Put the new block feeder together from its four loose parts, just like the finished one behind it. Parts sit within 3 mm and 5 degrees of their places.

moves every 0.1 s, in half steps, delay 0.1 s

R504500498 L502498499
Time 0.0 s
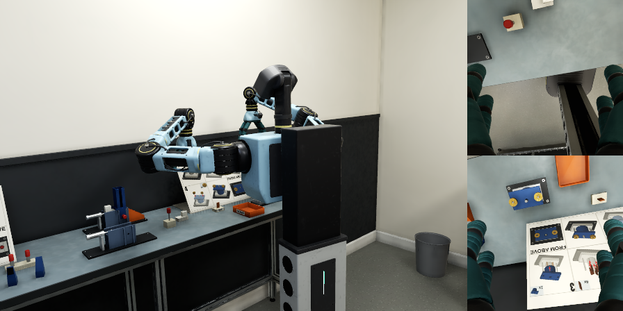C510 R520554704500600501411501454112t519434631i519566631m481566631r481434631e582532672 L445576636499600500589501546112t519566631i519434631m481434631r481566631e422553572

hold
hold
R501498497
hold
L503500497
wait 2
R504500498
Lt500499500i500501500m500501500r500499500
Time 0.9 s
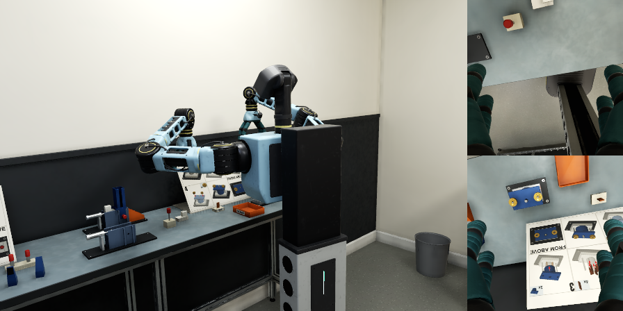C510 R520554704500600501411501454112t519434631i519566631m481566631r481434631e582531672 L445576636499600500589501546112t519566631i519434631m481434631r481566631e422553571

L501500502t500497501i500505502m500505502r500495502
L500504504500498500500t500491503i500514504m500514504r500486504
L496512511t500494502i500509503m500509503r500491503e502494504
L494518516500496500500t500482504i500528504m500528504r500472504e502492504
L492524521501494502500t500501498i500497497m500497497r500503497e502486504
L494526525501492502500t500502497i500494496m500494496r500505496e503486505
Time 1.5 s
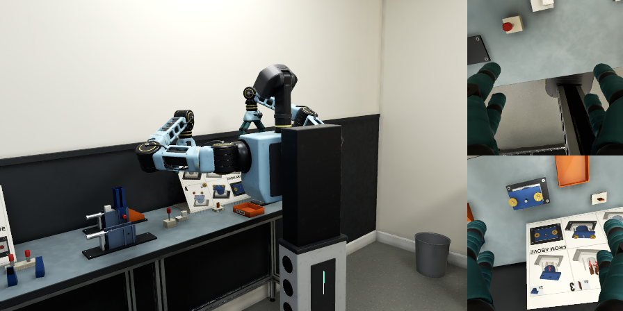C510 R520554704500600501411501454112t519434631i519566631m481566631r481434631e582532672 L444579639499600499588501548082t519552635i519454636m481454636r481546636e422552572

L493528528i500489495m500489495e503486507
L493530528502492499500t500499498i500498497m500498497r500502497e504486509
L491532528502492499500t500497500i500502500m500502500r500497500e504494514
L491532528502492499500t500486502i500520502m500520502r500479502
L489534529501494502500t500494500i500506500m500506500r500495500
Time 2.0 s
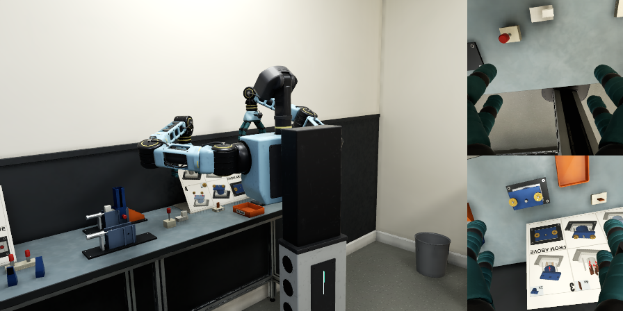C510 R520554704500600501411501454112t519434631i519566631m481566631r481434631e582532672 L442585645500600499585501553089t519553632i519448632m481448632r481551632e423549574

L488534527501494502500t500497500i500505500m500505500r500496500
L488532527501492502500t500489500i500517499m500517499r500483499
L490532527502492499500t500496499i500502499m500502499r500498499
L491530528502492499500t500491499i500507499m500507499r500492499
L492530526503492501500t500497499i500502499m500502499r500498499
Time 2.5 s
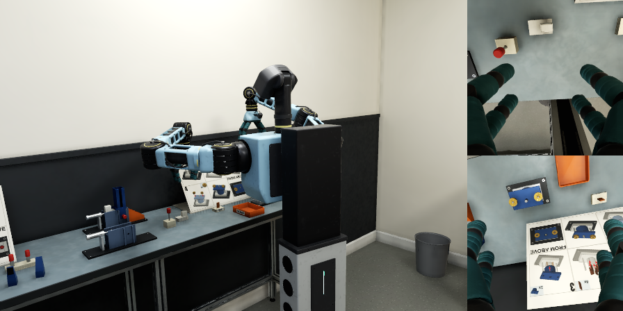C510 R520554704500600501411501454112t519434631i519566631m481566631r481434631e582532672 L439593652500600499582501557066t519542631i519460632m481460632r481540632e424552578

L492528526501494502500t500496499
L493528523501494502500t500495500i500505500m500505500r500495500
L494524520t500495500i500505500m500505500r500495500
L496518515503496501500t500495501
L498510510t500493499i500510498m500510498r500489498
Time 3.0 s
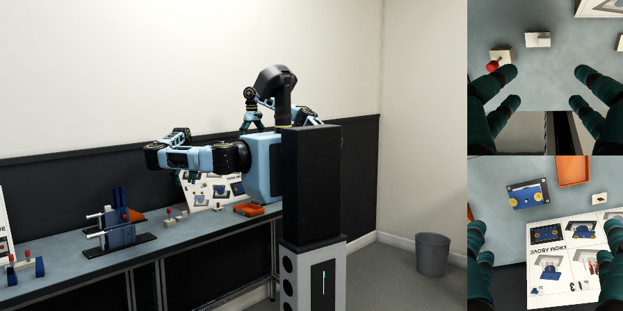C510 R520554704500600501411501454112t519434631i519566631m481566631r481434631e582532672 L437599657499600499580501560052t519535631i519466631m481466631r481533631e426554582

L499504503500498500500t500483496i500526493m500526493r500474493
Lt500499500i500499500m500499500r500501500
Lt500504501i500493501m500493501
hold
hold
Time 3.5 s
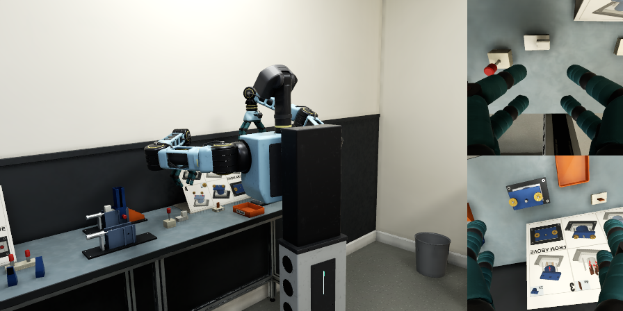C510 R520554704500600501411501454112t519434631i519566631m481566631r481434631e582532672 L437599658499600499579501561045t519531631i519470631m481470631r481530631e426554583

hold
hold
L503498497
hold
hold
L504498498
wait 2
L501508497
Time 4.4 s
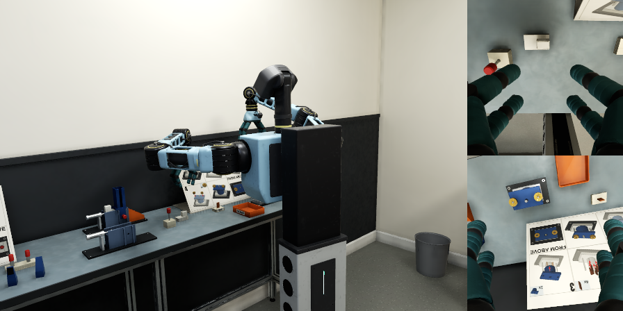C510 R520554704500600501411501454112t519434631i519566631m481566631r481434631e582532672 L437599657499600499579501561048t519532631i519468631m481468631r481532631e426554583

L501518497
L502534495
L502546495503498501500t500499500i500501500m500501500r500498500
L503562492r500499500
L503572492
